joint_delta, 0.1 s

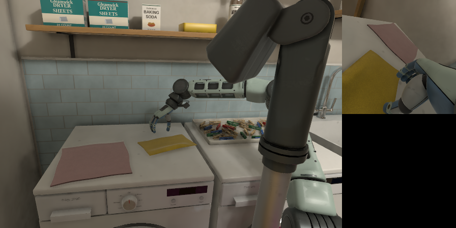R joints 22 49 77 86 -14 59 -59, 818 267 912, -3 4 -100, -24 97 4, 55, tips 13 5 104, 18 73 105, 3 73 105, -11 74 102, -23 76 91. Camera -96 398 1294, 93 -18 -31, -18 -98 3

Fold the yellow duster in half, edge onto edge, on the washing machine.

R455488487503492502515501t500500500i500500500m500500500r500500500l500500500
